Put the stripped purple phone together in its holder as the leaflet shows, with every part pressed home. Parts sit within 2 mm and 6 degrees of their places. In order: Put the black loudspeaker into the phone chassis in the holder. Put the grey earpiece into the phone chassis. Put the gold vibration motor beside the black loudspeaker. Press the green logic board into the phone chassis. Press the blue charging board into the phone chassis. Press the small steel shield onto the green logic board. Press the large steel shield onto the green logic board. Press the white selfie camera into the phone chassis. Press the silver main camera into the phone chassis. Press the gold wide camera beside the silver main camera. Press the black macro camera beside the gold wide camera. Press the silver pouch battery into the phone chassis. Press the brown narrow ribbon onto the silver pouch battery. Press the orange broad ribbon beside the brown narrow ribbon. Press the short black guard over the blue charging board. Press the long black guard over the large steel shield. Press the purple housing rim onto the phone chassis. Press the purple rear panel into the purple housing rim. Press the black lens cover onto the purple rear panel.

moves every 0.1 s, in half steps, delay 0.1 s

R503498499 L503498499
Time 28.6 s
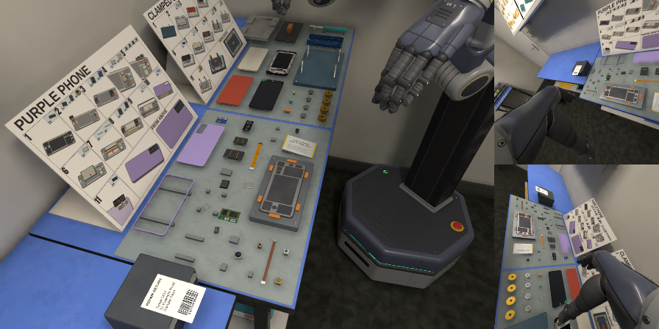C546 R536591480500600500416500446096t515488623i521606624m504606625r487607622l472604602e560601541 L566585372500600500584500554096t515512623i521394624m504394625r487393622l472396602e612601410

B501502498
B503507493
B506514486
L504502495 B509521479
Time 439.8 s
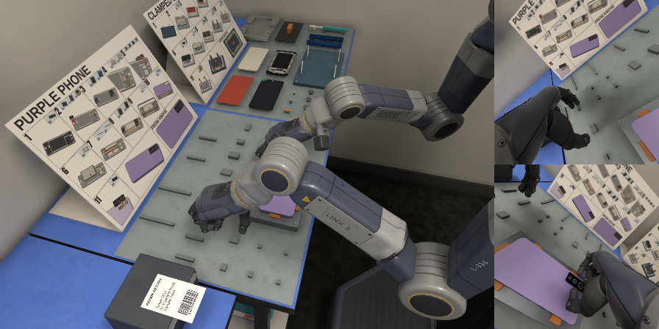C546 R519656398497600501403497526017t517524607i517569608m506544571r490540562l478540555e614636418 L488647351501600500595499470062t515491625i523414625m506414626r490460566l478461560e573635313

hold
Rm500500502r500500502l500500502
R500498500m500500501r500500502l500500502
R500494500t500501500l501499503
R500488500t500503500
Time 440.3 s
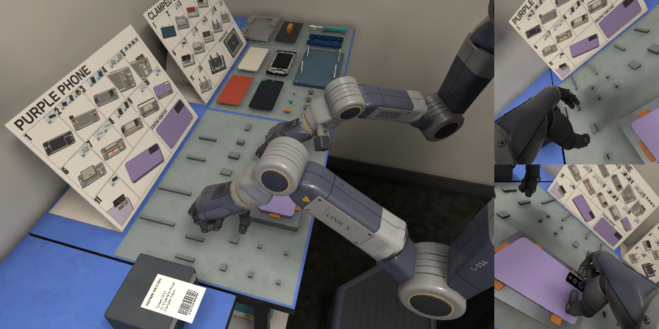C546 R519656398497600501403497526021t517521606i517570608m506544574r490540565l478540557e614636418 L488647351501600500595499470062t515491625i523414625m506414626r490460566l478461560e573635313

R501482503
R502478507t500503500
R501476513
R502476518
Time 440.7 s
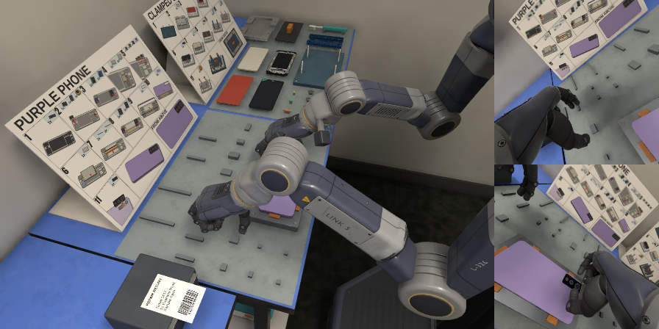C546 R519652399497600501403497526018t517524606i517570608m506544574r490540566l479539560e612635419 L488647351501600500595499470062t515491625i523415625m506414626r490460566l478461560e573635313

R502484511
R502492505
R502498501
hold
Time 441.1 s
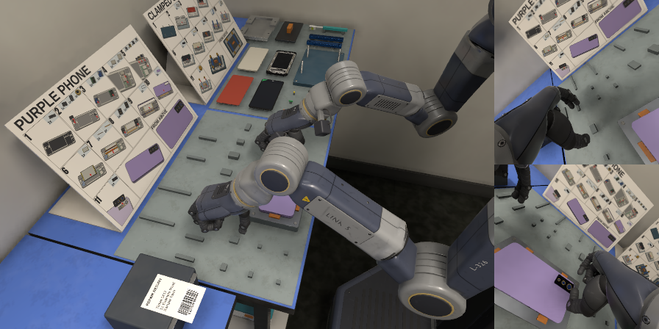C546 R519649402497600501403497526017t517525606i517570608m506544574r490540566l479539560e611635420 L488647351501600500595499470062t515491625i523414625m506414626r490460566l478461560e573635313

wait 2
R505504493499502497500t501507500i501494499
R507510488500504496500t501503500
R505514487500504496500t501503500i501495500
R505516487t500501500i500495500
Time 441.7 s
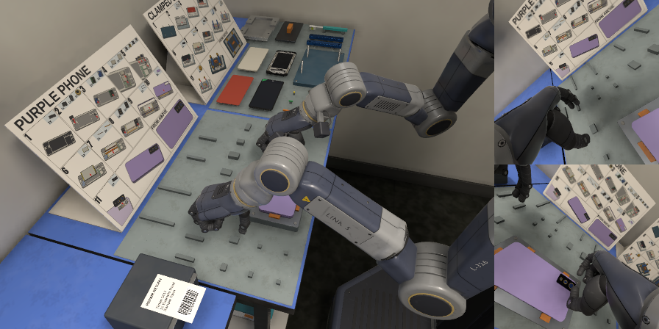C546 R520650400499600500404499527010t517529606i518565608m506544574r490540566l479539560e611635420 L488647351501600500595499470062t515491625i523415625m506414626r490460566l478461560e573635313

R506518489i500495500
R505516493t500502500i501495500
R503510497t500503500i501495500
R503502499500502500500t500504500i500495500
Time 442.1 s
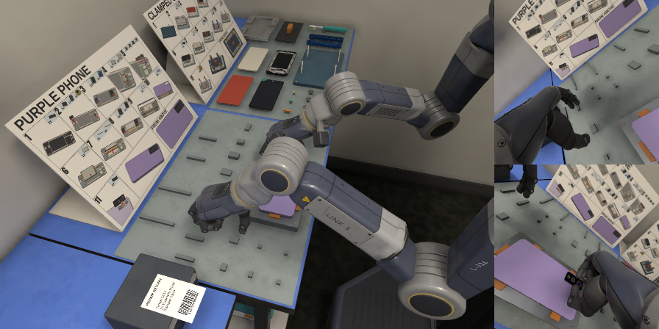C546 R520654398500600500404500528006t517530606i518560608m506543574r490540566l479539560e612635418 L488647351501600500595499470062t515491625i523414625m506414626r490460566l478461560e573635313

Rt500504500i500495500
R500498500500500500500t500504500i500495500
Rt500503500i501495500
Rt500503500
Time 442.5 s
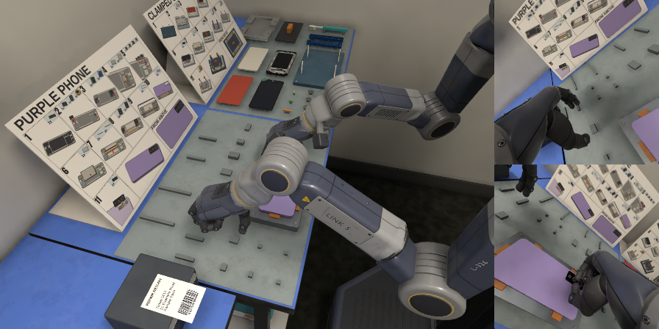C546 R520654398500600500404500529000t518535606i519554608m506543574r490540566l479539560e612635418 L488647351501600500595499470062t515491625i523415625m506414626r490460566l478461560e573635313

Rt500503500
Rt500503500
R504500501t500504500
Rt500505500
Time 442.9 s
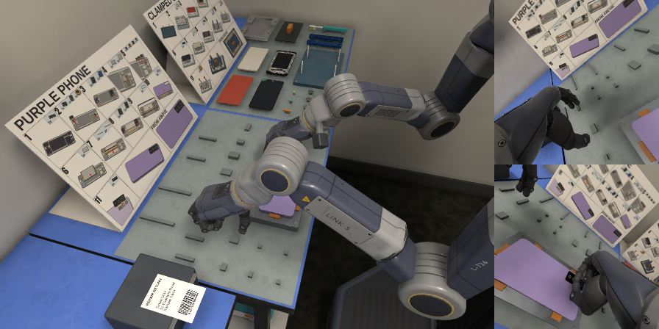C546 R520655398500600500404500529000t518538607i520551608m506543574r490540566l479539560e612635418 L488647351501600500595499470062t515491625i523415625m506414626r490460566l478461560e573635313

R502502501t500502499i500498499
Rt500503497i500496497m500500497r500501498l500500498
R502500501t501503497r500500497l500500497
Rm500500497
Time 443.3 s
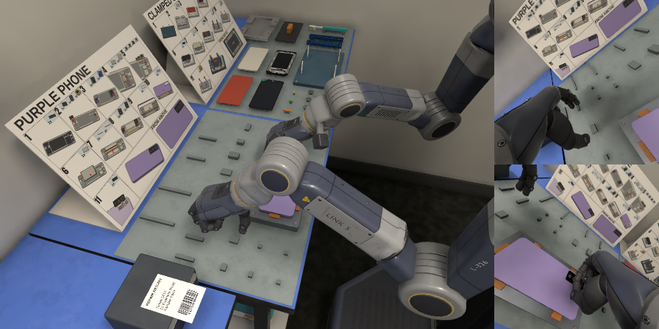C546 R520655398500600500404500529000t517540606i519551608m506544573r490540565l479539559e612635418 L488647351501600500595499470062t515491625i523414625m506414626r490460566l478461560e573635313

Rm500500497r500500497l500500497
Rm500500497r500500497
R503502499m500500497l500501498
R503504499m500500497r500501498l500501498
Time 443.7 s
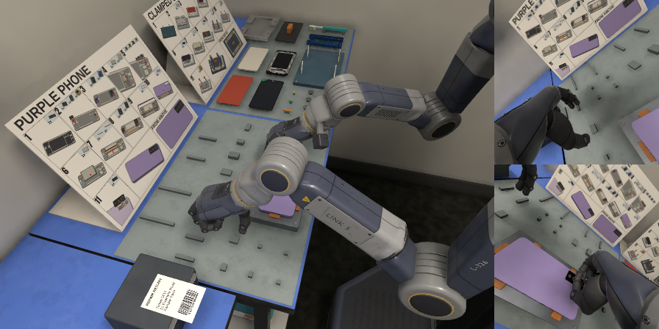C546 R520655398500600500404500529000t518540606i519551607m507544569r491540561l479539555e612636418 L488647351501600500595499470062t515491625i523414625m506414626r490460566l478461560e573635313

R502506501
R502508501r499501499
Rr499501499
hold
